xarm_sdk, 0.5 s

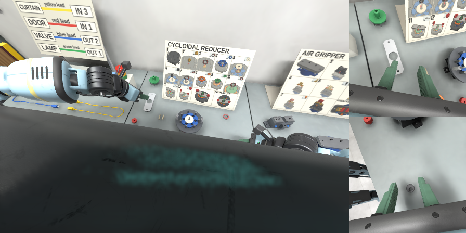R 294 -216 899, 17 56 -81, 95 -30 0, 42. L 442 223 997, 53 -30 -80, -49 -87 0, 40. Base. Camera 77 11 1429, 53 9 -84, 17 -99 0
right.set_servo_cartesian([294.1, -215.5, 899.3, -179.9, -36.2, 72.6])
right.set_gripper_position(321)
left.set_servo_cartesian([442.3, 223.0, 996.6, 179.8, -37.2, -29.2])
left.set_gripper_position(313)
base.move(0.0, 0.0, 0.0)

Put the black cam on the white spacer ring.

right.set_servo_cartesian([293.9, -213.5, 883.2, -179.9, -36.0, 72.6])
left.set_servo_cartesian([442.6, 223.2, 996.6, 179.8, -37.2, -29.2])
